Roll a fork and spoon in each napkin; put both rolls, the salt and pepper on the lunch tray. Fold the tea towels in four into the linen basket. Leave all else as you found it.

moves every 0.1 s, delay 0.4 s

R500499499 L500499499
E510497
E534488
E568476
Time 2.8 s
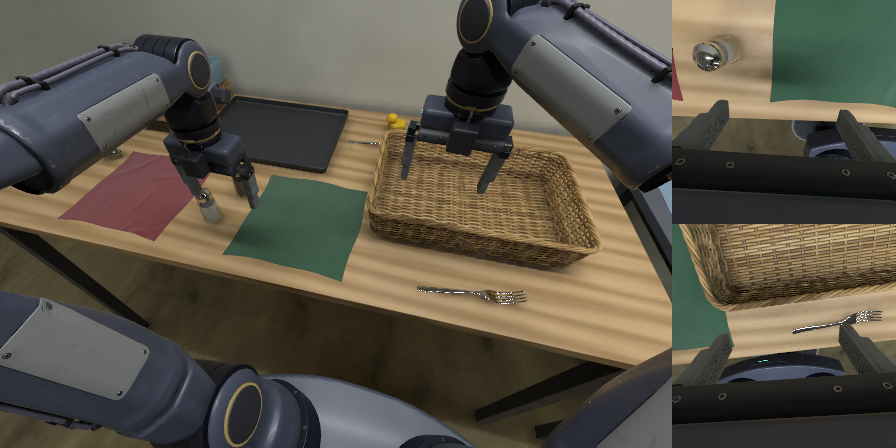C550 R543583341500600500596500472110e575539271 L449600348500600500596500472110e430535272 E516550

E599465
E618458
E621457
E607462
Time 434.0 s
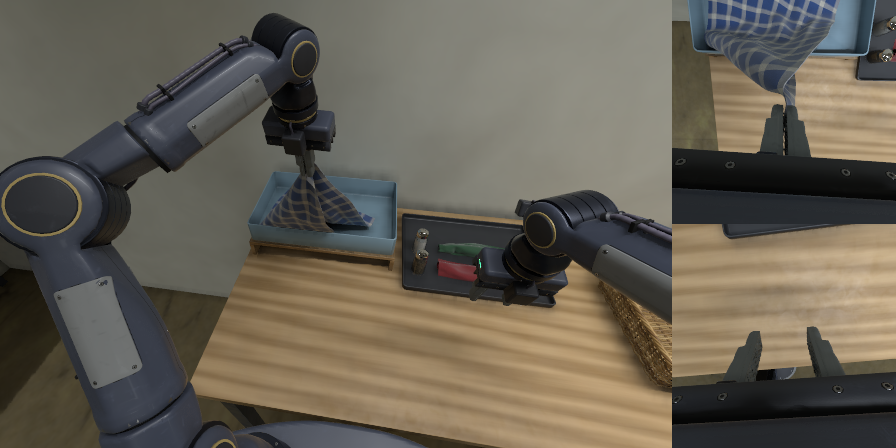C545 R568619321502598517599500484045e582537238 L487584369505597522598500479002e428551306 E508545

L505478477504498499500
L504480478504499499500
L503487485
hold
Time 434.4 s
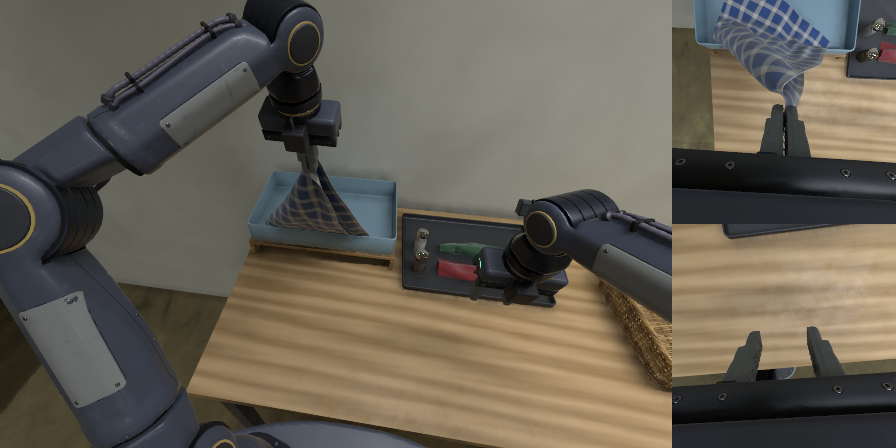C545 R568618321502598517599500484045e583537238 L489576360505596528598500481002e427547300 E508545

hold
L499500500501499500500
hold
hold
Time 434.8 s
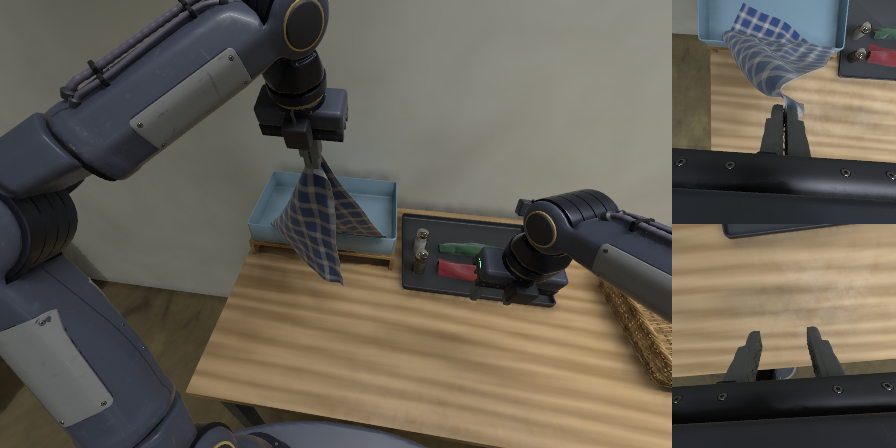C545 R568618321502598517599500484045e582537238 L491568352506594533598500482002e427544294 E508545

hold
hold
hold
hold
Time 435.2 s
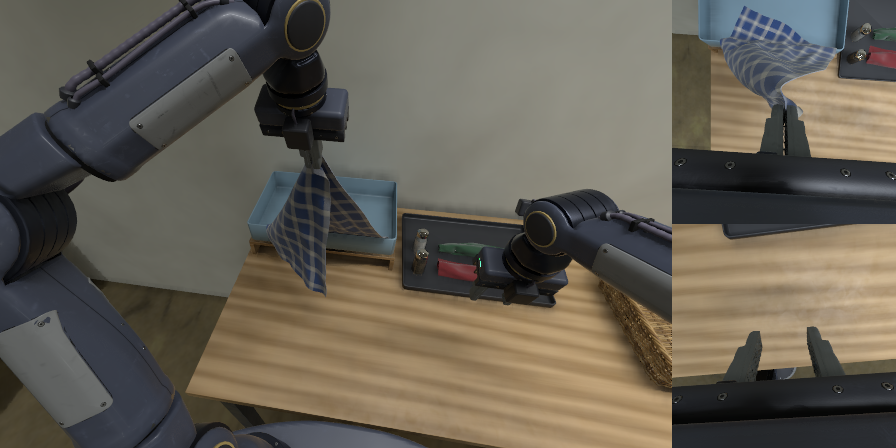C545 R568618321502598517599500484045e583537238 L491568352506594534599500483002e427544293 E508545

hold
hold
hold
hold
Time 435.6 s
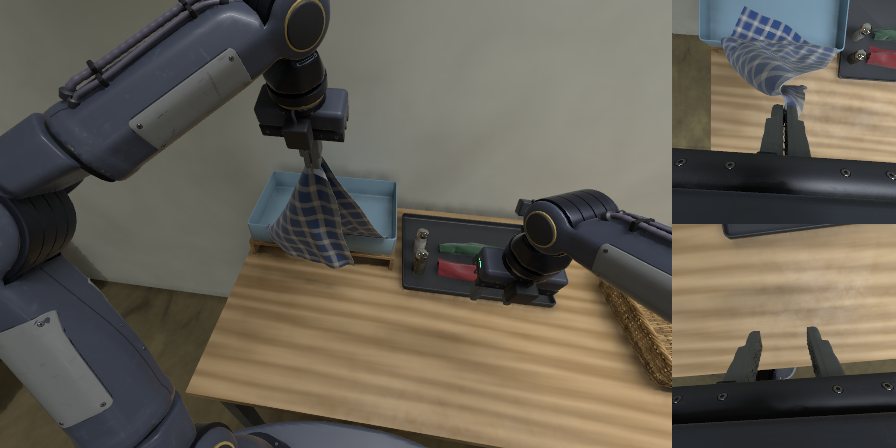C545 R568619321502598517599500484045e583537238 L491568352506594534599500483002e427544293 E508545

hold
hold
hold
hold
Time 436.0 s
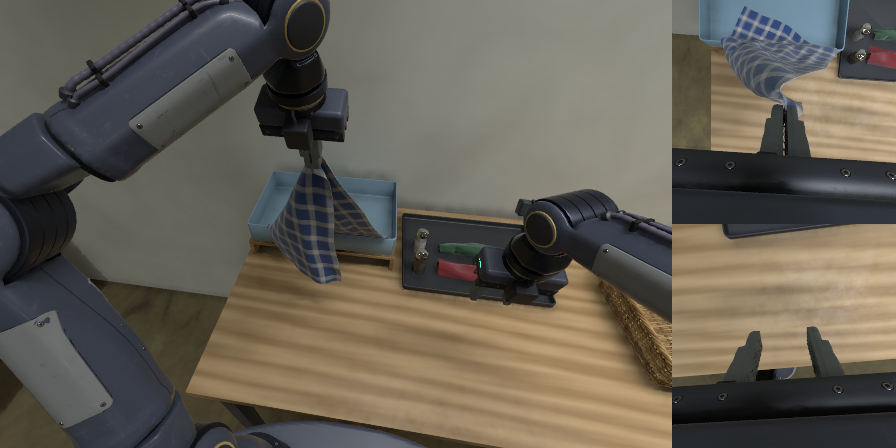C545 R568619321502598517599500484045e583537238 L491568352506594534599500483002e427544293 E508545

hold
hold
hold
hold
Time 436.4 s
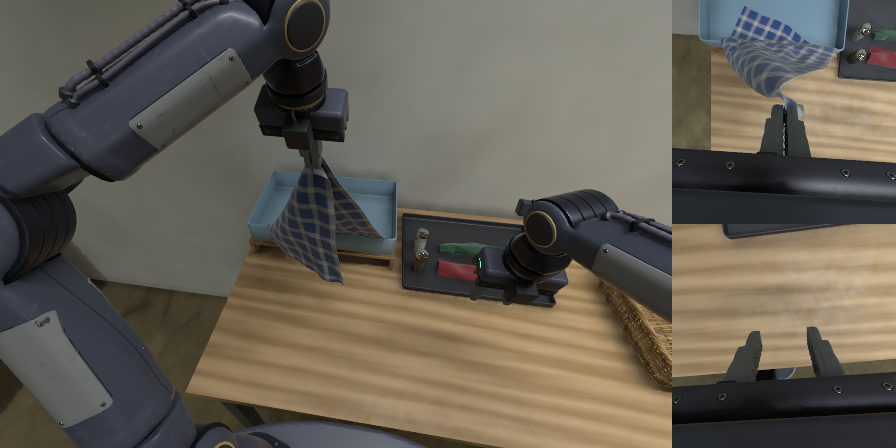C545 R568619321502598517599500484045e583537238 L491568352506594534599500483002e427544293 E508545

hold
hold
hold
hold
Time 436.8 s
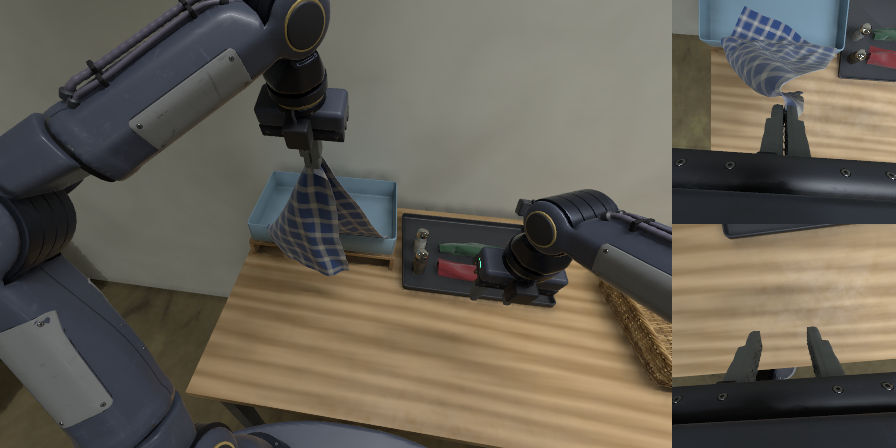C545 R568619321502598517599500484045e583537238 L491568352506594534599500483002e427544293 E508545

hold
hold
hold
hold
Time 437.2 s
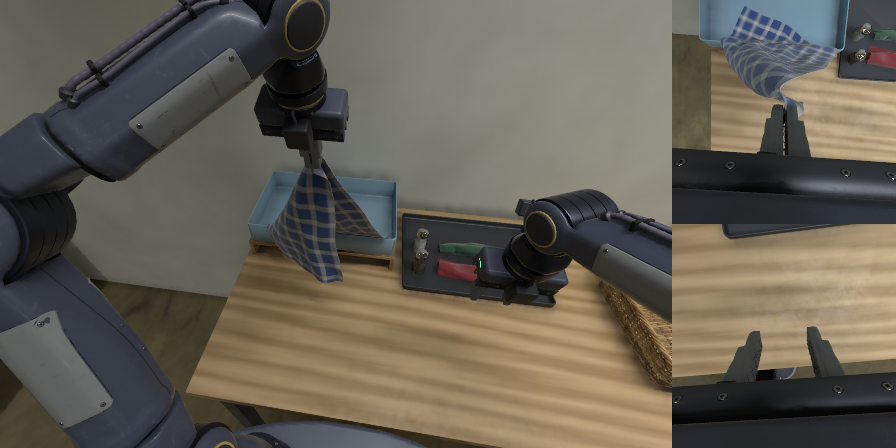C545 R568619321502598517599500484045e583537238 L491568352506594534599500483002e427544293 E508545

hold
hold
hold
hold
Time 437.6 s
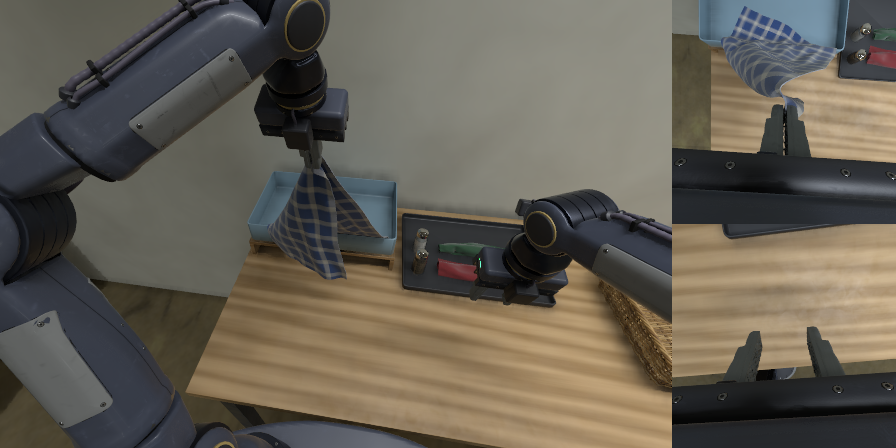C545 R568619321502598517599500484045e583537238 L491568352506594534599500483002e427544293 E508545

hold
hold
hold
hold
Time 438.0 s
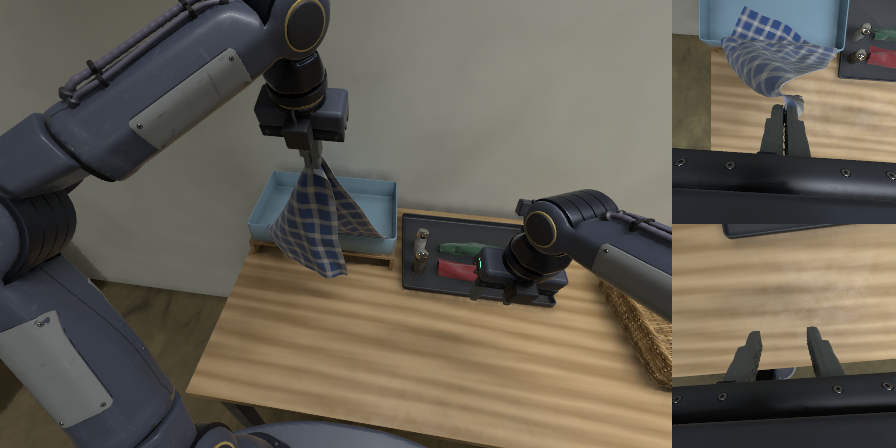C545 R568619321502598517599500484045e583537238 L491568352506594534599500483002e427544293 E508545

R493503504504494502500
R485507509508489505504
R482508511510487506500
R482507511510486506500
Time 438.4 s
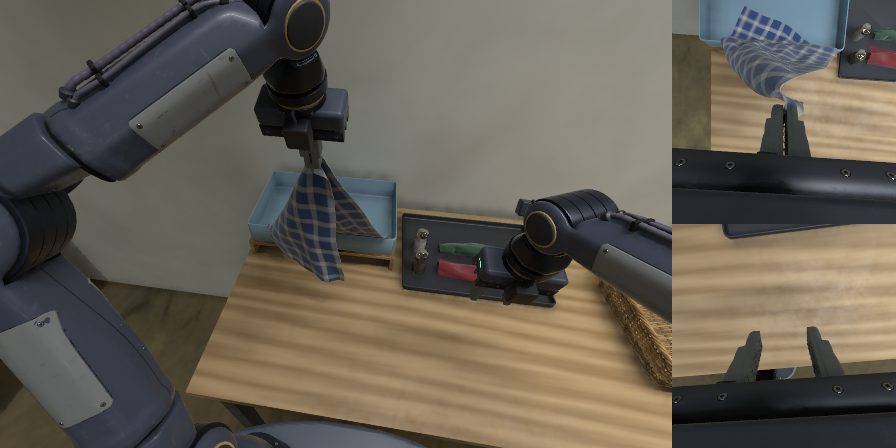C545 R568619321502598517599500484045e583537238 L491568352506594534599500483002e427544293 E508545

R482508510510486506500
R482508510510486507500
R482507510509486507500
R482507510509486506500
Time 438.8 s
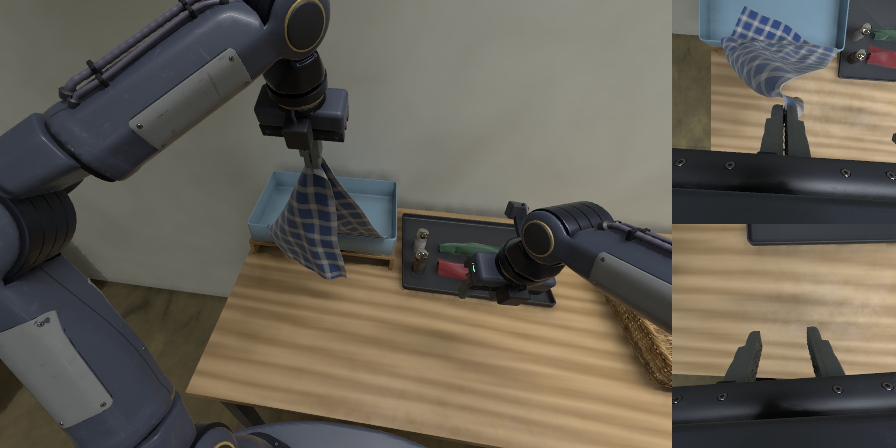C545 R563621325492596528600508500046e583537238 L491568352506594534599500483002e427544293 E508545

R482507509510486506500
R482507509510486506503
R482507509510486506500
R483507510510486506500
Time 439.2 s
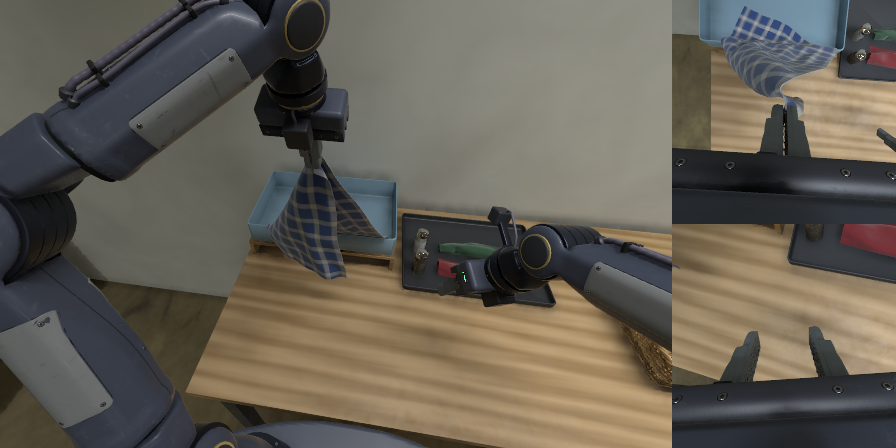C545 R555625330476590537596516522049e581537240 L491568352506594534599500483002e427544293 E508545

R482507509510486506500
R482507509510486506496
R482507508510486506500
R482506509510486507500
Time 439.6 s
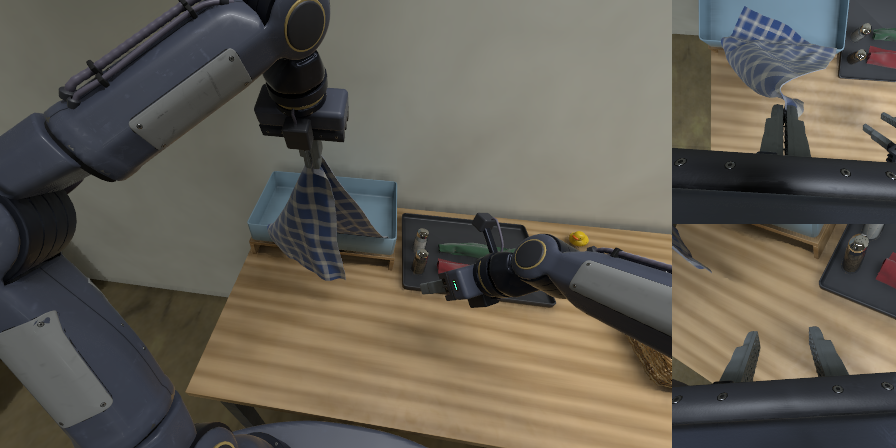C545 R547628335460581543588520544052e579536247 L491568352506594534599500483002e427544293 E508545

R483506508510486507506
R483506508510486506500
R483506508510486506500
R483506507510486506500
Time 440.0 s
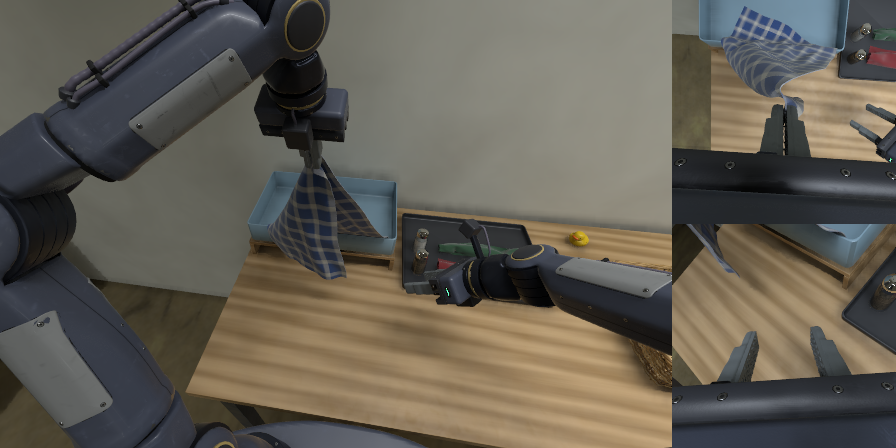C545 R541632338447572544577520561052e578536255 L491568352506594534599500483002e427544293 E508545

R483506507510487507500
R483506507511487507504
R483506507510486506500e501516533
R483506506510486506500
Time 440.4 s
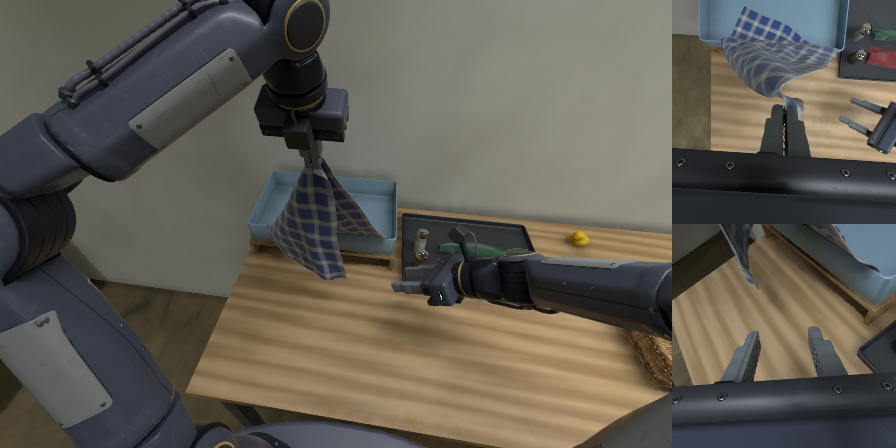C545 R532635343430559540558516580048e580541271 L491568352506594534599500483002e427543293 E508545

R482506506510486506500
R485506505509488506500
R491504503506492504497
R497501500
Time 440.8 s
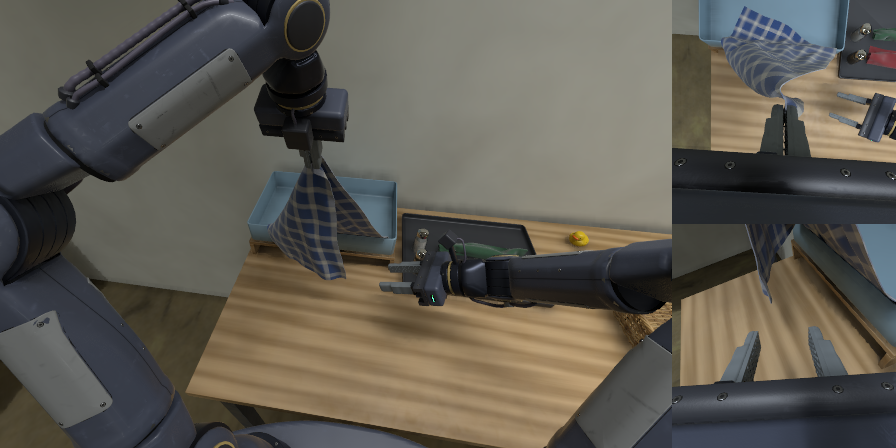C545 R526638346419548533542509590048e581546281 L491568352506594534599500483002e427543293 E508545

hold
hold
L500499499
hold
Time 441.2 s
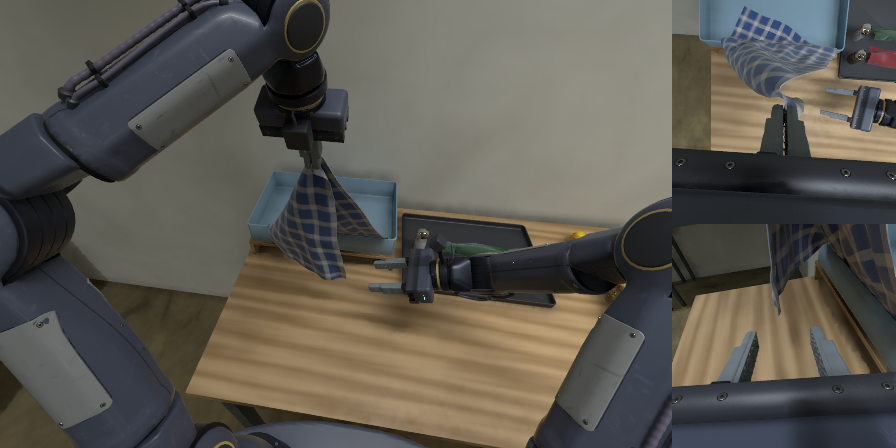C545 R520640348410537523525500597051e582553292 L491569352506594534599500483002e427543292 E508545

hold
hold
R490502501500500499503
R480506502500500499495
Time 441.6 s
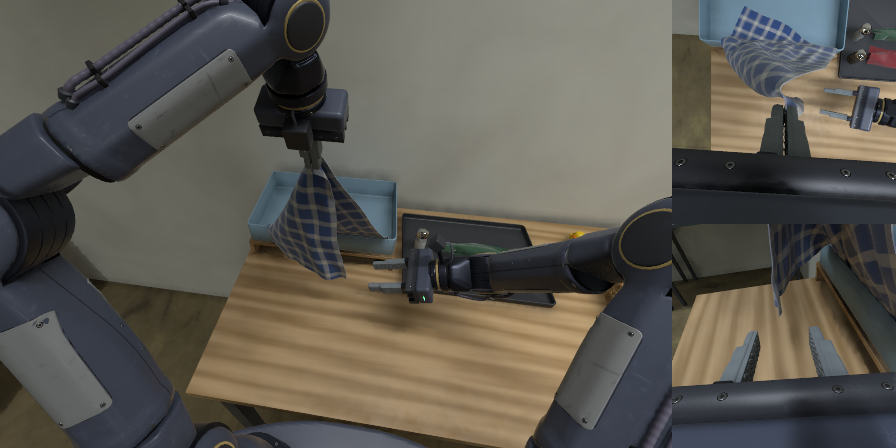C545 R520640348410537524525500597049e582553292 L491568352506594534599500483002e427543293 E508545

R475507503500500500500
R475507503500500500492
R476506503
R477506502
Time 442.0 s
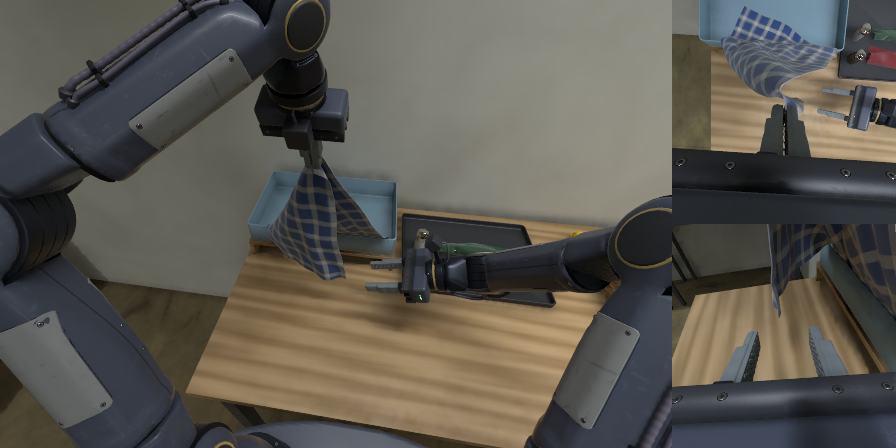C545 R516642349410538524525500597050e581554294 L491568352506594534599500483002e427543293 E508545

R476507502
R478506502e488507512
R486503501e491504507
R495501500500500500503e496502503
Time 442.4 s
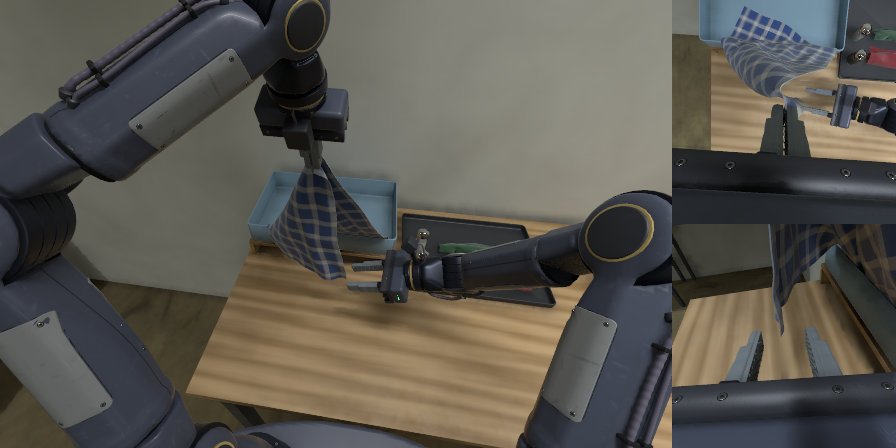C545 R505645351410538523525500597042e577557299 L491568352506594534599500483002e427543293 E508545

hold
R500499498500500500460
R500499498500500500460
R500499499500500500460
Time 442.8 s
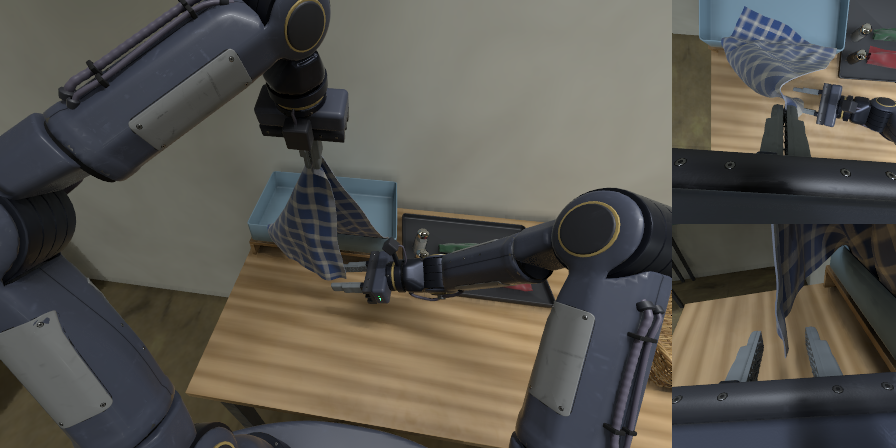C545 R499647351410538523525500597042e574558302 L491568352506594534599500483002e427543293 E508545

R500500499500500500460
R500500499500500500460
R500499499500500500472
hold
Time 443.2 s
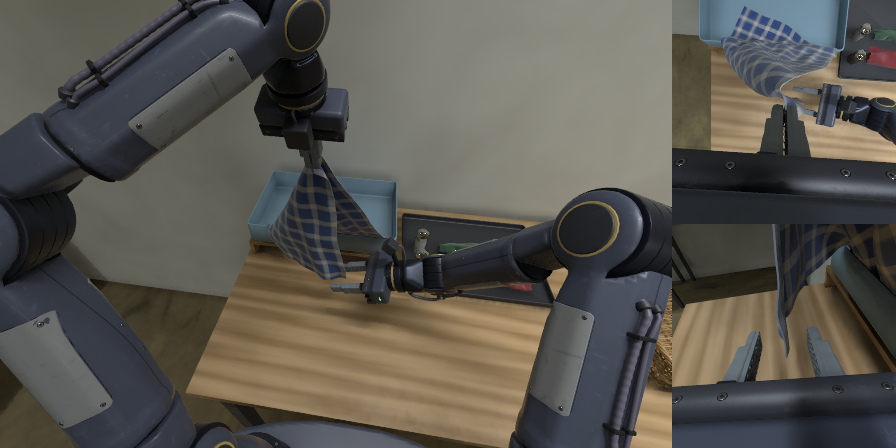C545 R499646351410538523525500597043e574558302 L491568352506594534599500483002e427543293 E508545

hold
hold
hold
R510494493501501496500 L498496497498497497500
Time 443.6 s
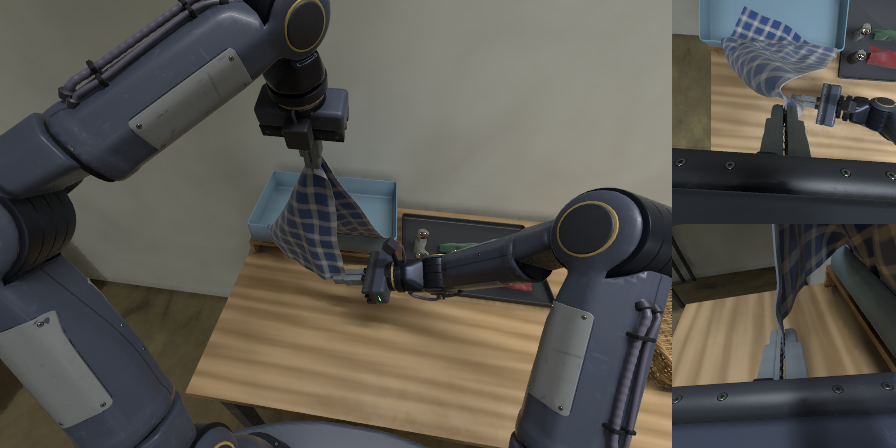C545 R499647351410538523525500597002e574558302 L491568352506594534599500483002e427543293 E508545

R520489488501501492500 L495493495497494494500
R524485484501501490500 L494492494496492493500
R523485484501501489500 L495492494496492493500e495501498
R522484486501501489500 L495493495496492493500e495502498
R522482488501501489500 L495494495496493492500
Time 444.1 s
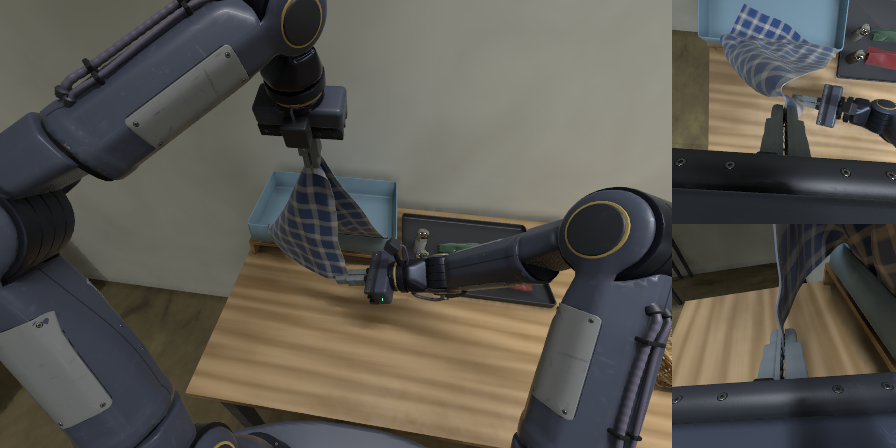C545 R503644349413542524526498597002e575554296 L490567351508594532599496487002e426543291 E508545

R522481488502501490500 L494493495496493492500
R522481487502501490500 L494493495496492493500
R520480488501502490500 L495494495496492493500
R519477489501502489500 L495494495496492493500
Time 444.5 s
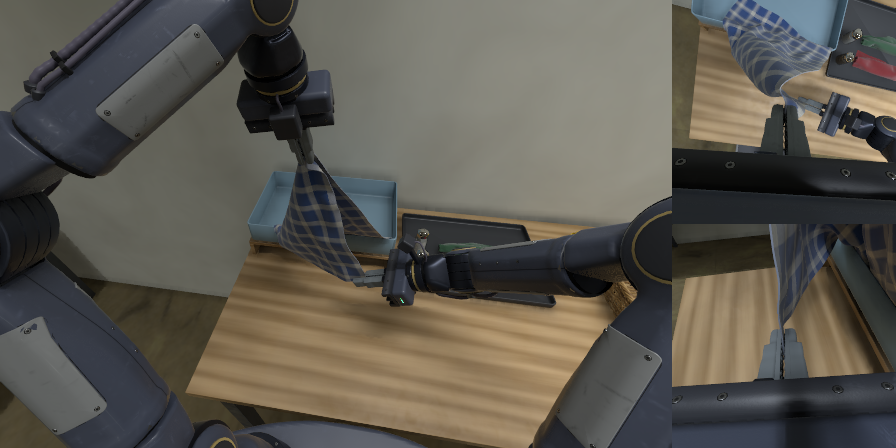C545 R513637344421555527527492596002e575544281 L488564350515595527599485499002e424543290 E508545

R518477489501501489500 L495494494496492493500
R519476490501501490500 L495494495496492493500
R518475491501501490500 L494494495496493493500
R516474491501501489500 L495494495496493493500
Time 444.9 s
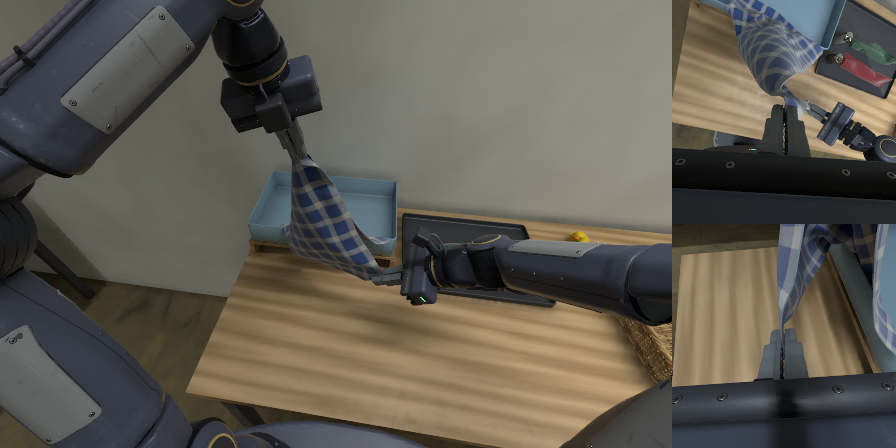C545 R522629339431566530528486595002e576537265 L486562348522595524596474512002e422542286 E508545

R515473491501501489500 L495494494496492493500
R515473492501501490500 L495494495496492493500
R515472493501501490500 L494494495496492493500
R515471493502502490500 L494493495496493493500
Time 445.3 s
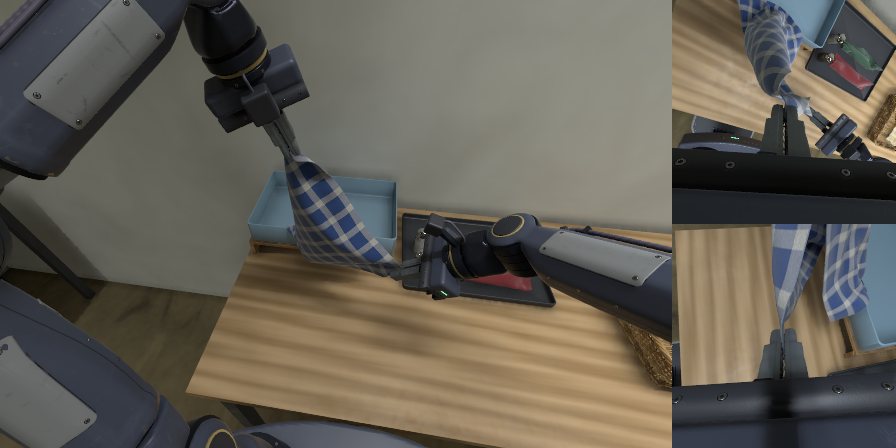C545 R529620335441574532527481594002e577536253 L484560347529593521592467523002e421542283 E508545

R514471493502502489500 L494494495496493493500
R513471494501501489500 L494494495496492493500
R511469496501501490500 L495494495495492493500
R510469496501501490500 L495493494496493493500
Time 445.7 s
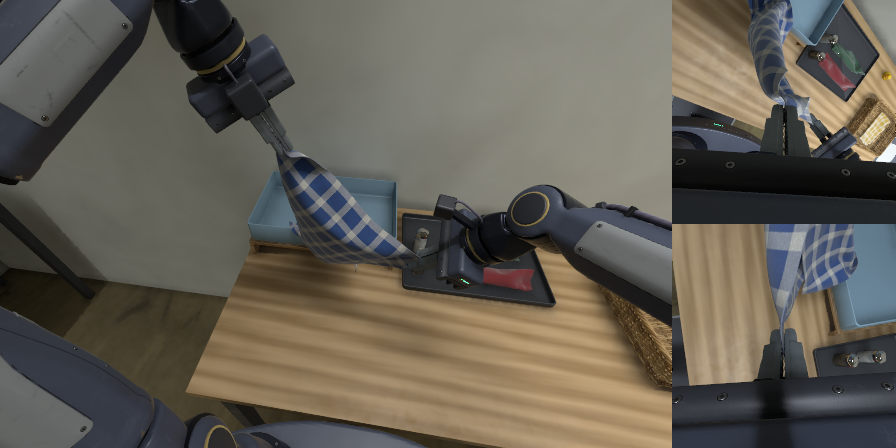C545 R535608333453582534525476594002e581536241 L481557345536591519584459535002e420541278 E508545

R509468495501501490500 L494494495496493493500
R508468495501501490500 L494494495496492493500
R507467497501501489500 L495494495496492493500
R505466498501501489500 L495493494496492493500
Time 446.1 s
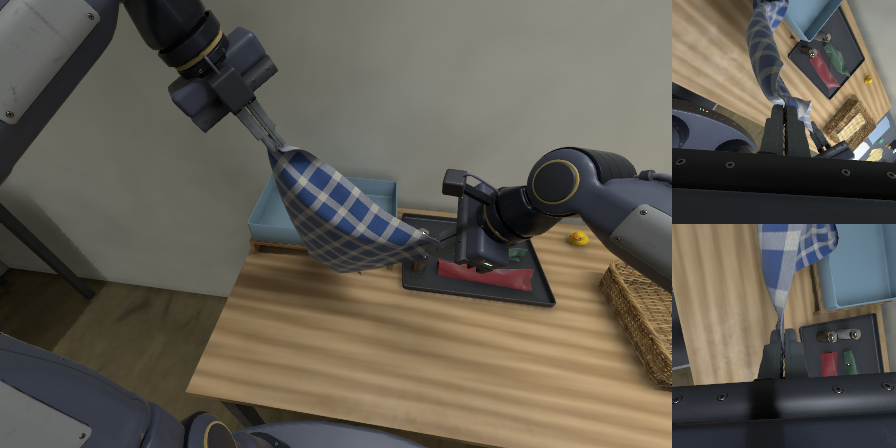C545 R541593331469588537522469592002e584538235 L479554343544588518574453548002e420539271 E508545

R505466498502502490500 L494493494496492493500
R505467498502502490500 L494494495496493493500
R503470498501501491500 L495495495497494494500
R500475499501501493500 L496496496497495495500
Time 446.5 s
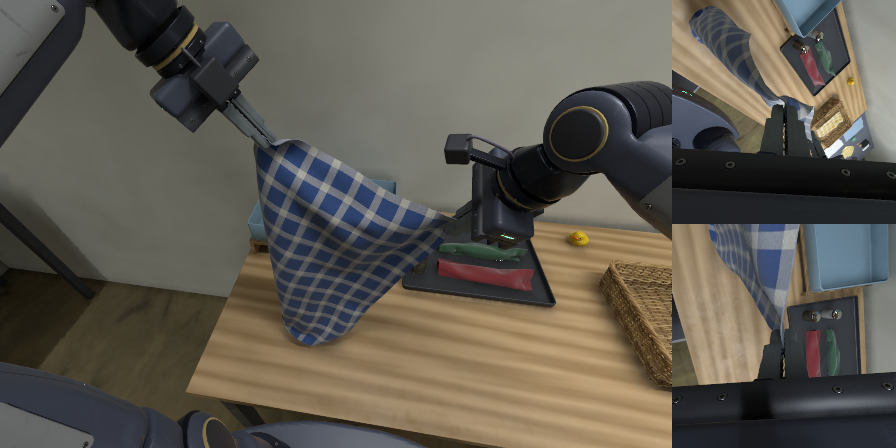C545 R544579330484591538519465592002e584538236 L476552342551584518562449559002e423537264 E508545

R500477500501501493500 L497496496497495495500
R500477500501500493500 L496496497497495495500
R500477499501500493500 L496495496497495495500e511496491
R500478499501501494500 L497495496498495495500e511496491
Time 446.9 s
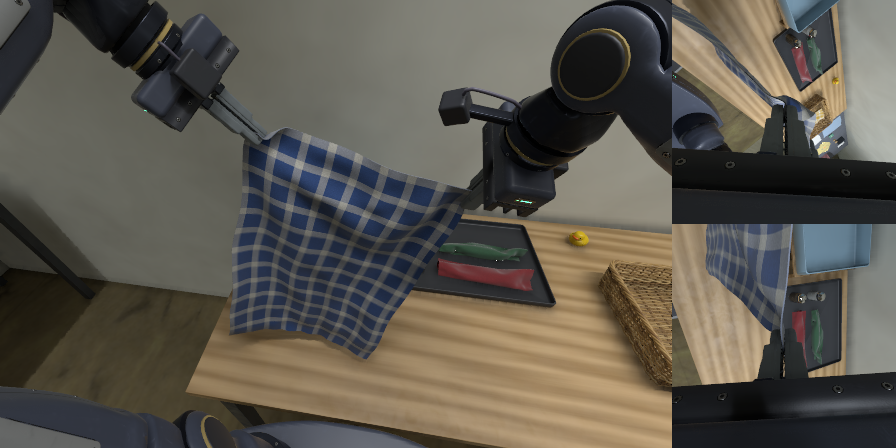C545 R546567329495592540516461591002e583537238 L475550340556580519553447566002e426536260 E508545

R500485499501501496500 L498497497499496497500e507498494
Le502500499
R501499499
hold
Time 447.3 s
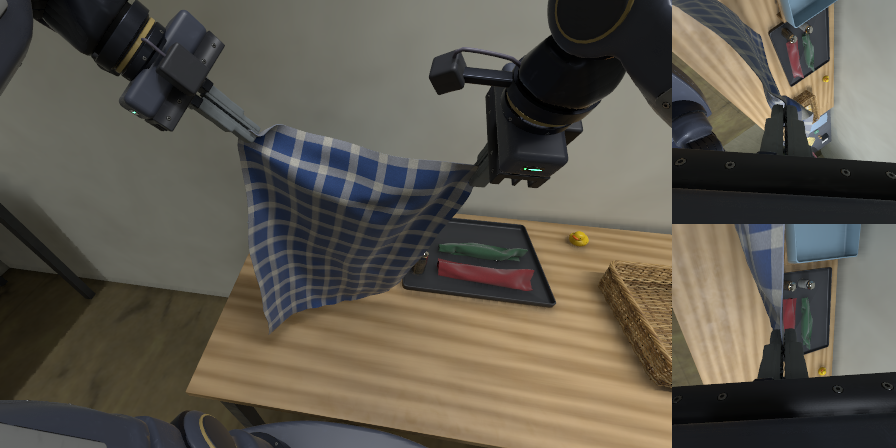C545 R546558329504591541513459590002e580536243 L473549339561577520543447573002e430535256 E508545

hold
hold
hold
hold
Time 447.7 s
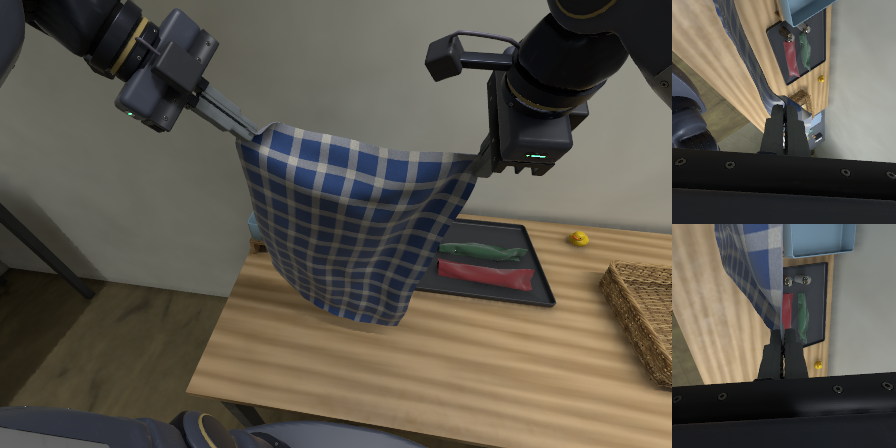C545 R546555329507591542513458590002e579535245 L472548339562576521541446574002e432534254 E508545

hold
hold
hold
hold
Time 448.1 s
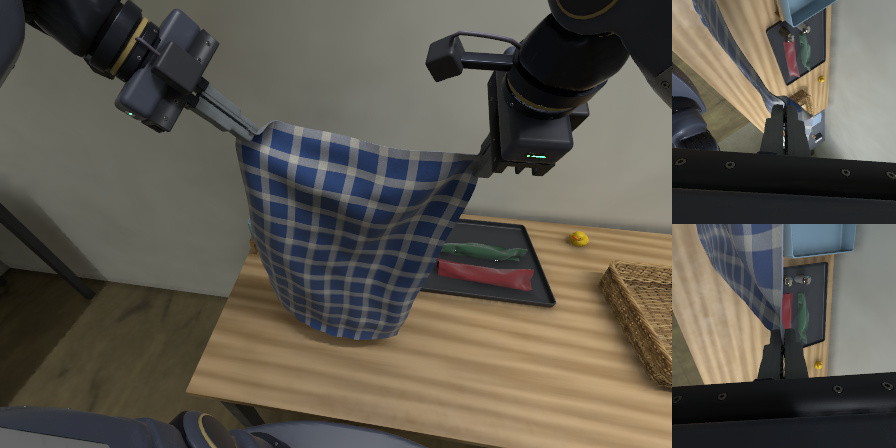C545 R546555329507591542513458590002e579535245 L472548339562576521541446574002e432534254 E508545

hold
hold
hold
hold
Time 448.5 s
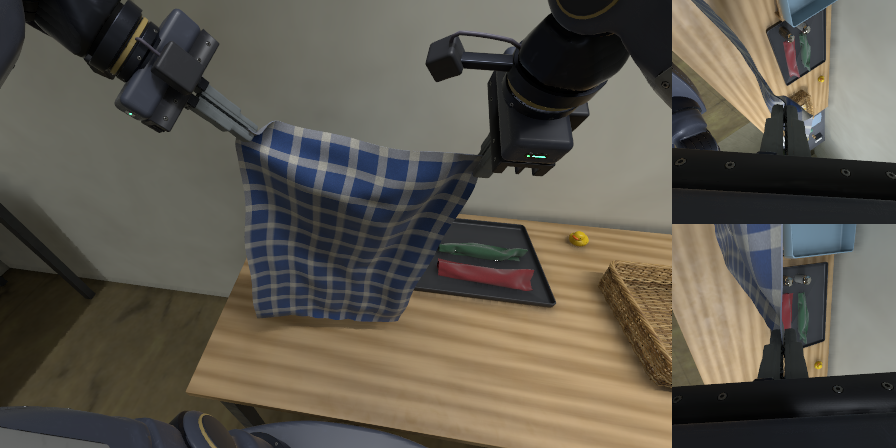C545 R546555329507591542513458590002e579535245 L472548339562576521541446574002e432534254 E508545

hold
hold
hold
hold
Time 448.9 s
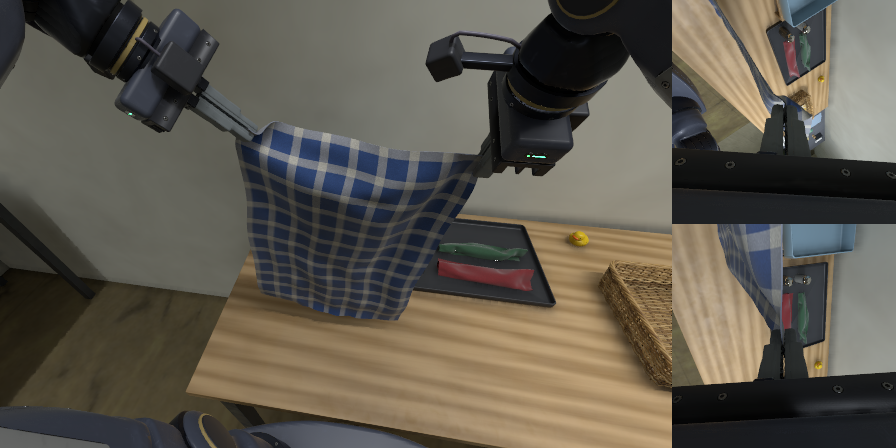C545 R546555329507591542513458590002e579535245 L472548339562576521541446574002e432534254 E508545

hold
hold
hold
hold
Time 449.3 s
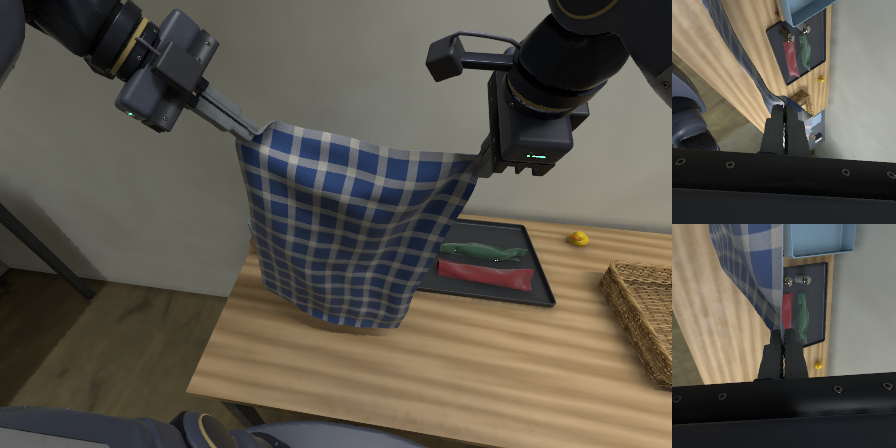C545 R546555329507591542513458590002e579535245 L472548339562576521541446574002e432534254 E508545

hold
hold
hold
hold
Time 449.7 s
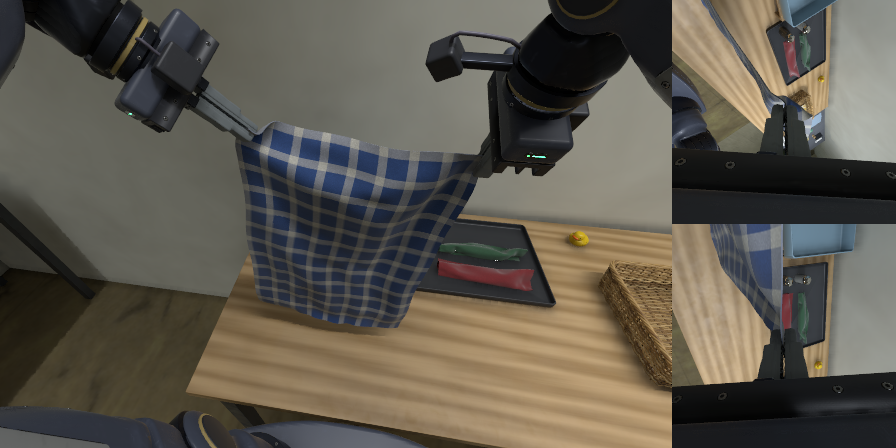C545 R546555329507591542513458590002e579535245 L472548339562576521541446574002e432534254 E508545

hold
hold
hold
hold
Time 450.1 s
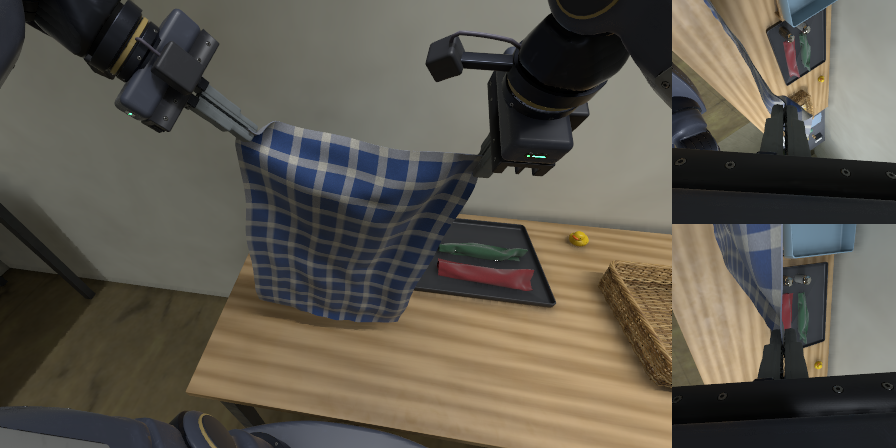C545 R546555329507591542513458590002e579535245 L472548339562576521541446574002e432534254 E508545

hold
hold
hold
hold
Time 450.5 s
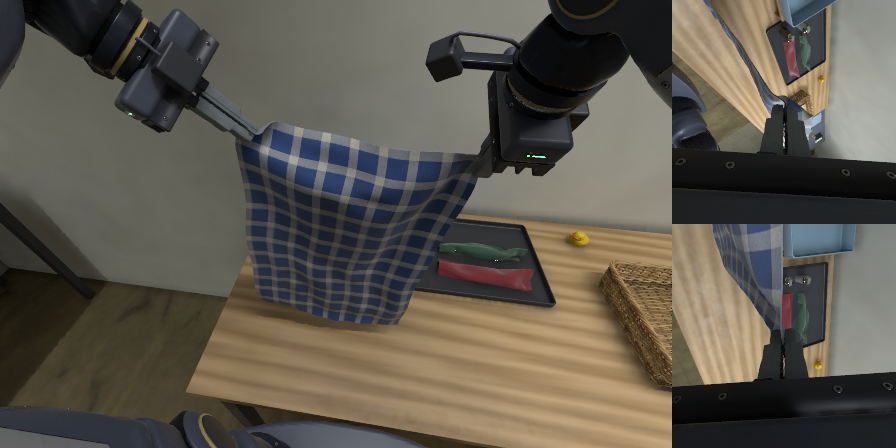C545 R546555329507591542513458590002e579535245 L472548339562576521541446574002e432534254 E508545

hold
hold
hold
hold
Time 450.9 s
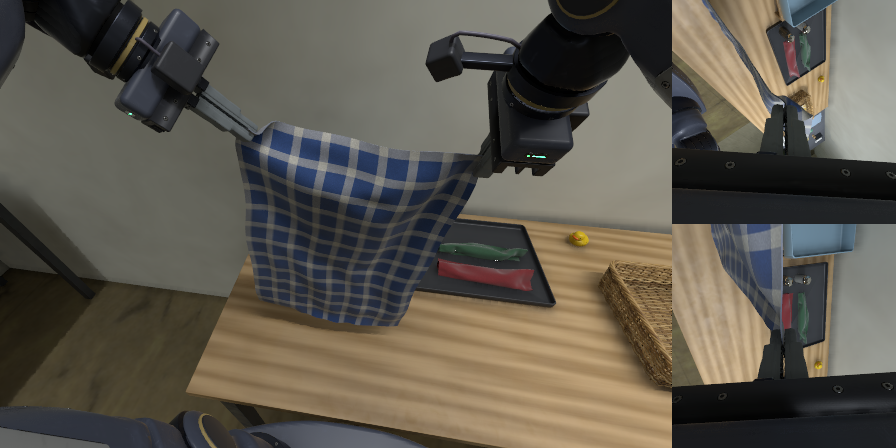C545 R546555329507591542513458590002e579535245 L472548339562576521541446574002e432534254 E508545

hold
hold
hold
B496500500
